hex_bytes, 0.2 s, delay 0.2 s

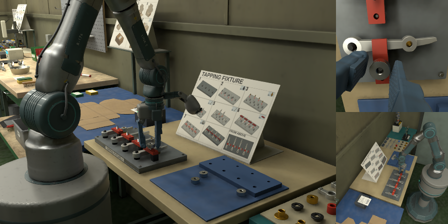R -56 492 1282, -1 100 -1, 97 1 23, 35. Base. Camera 560, -1 28 96, 100 3 0

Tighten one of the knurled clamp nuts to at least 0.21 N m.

85E7E380281680724D9C9800800800
